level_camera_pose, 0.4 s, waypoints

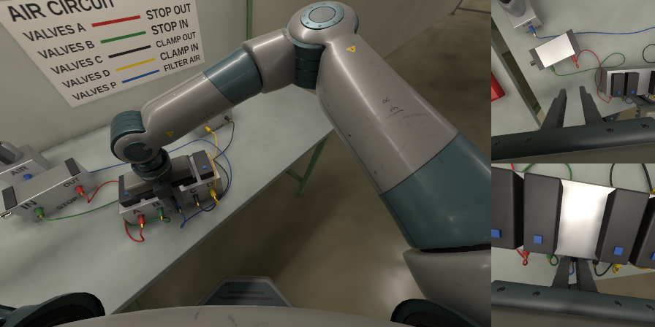R -185 472 230, 0 100 -1, 91 0 42, 13. L -472 261 221, 0 100 0, 87 0 49, 30. Base. Camera 1318, 0 77 63, 100 0 0
R454618308500600499591500542013 L382565305500600500587500549030 B500500500

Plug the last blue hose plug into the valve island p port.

R454618307500600499591500542030 L382565305500600500587500550030 B499500499
